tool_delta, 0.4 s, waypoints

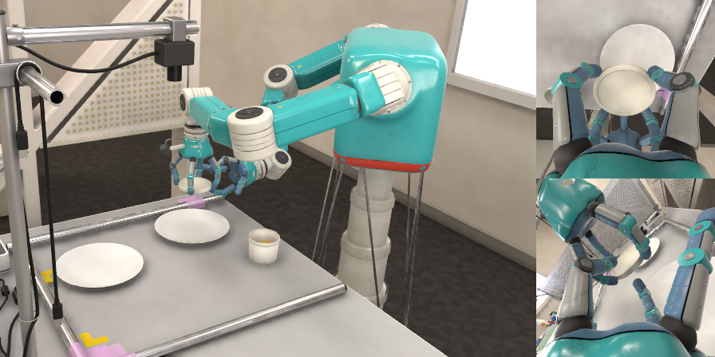R -99 636 1472, -78 1 -63, 0 100 1, 36, tips 0 -25 123, 96 0 109, 0 25 123, -96 0 109. L -141 634 1442, 1 100 1, -100 1 10, 80, tips 0 46 123, 49 0 123, 0 -47 123, -45 0 123. Camera 792, 3 39 92, 100 -7 0

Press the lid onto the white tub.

R512460451487519522501t500500500i500500500m500500500r501500500 L529487500499500500485t500489499i482500498m500519498r518500497
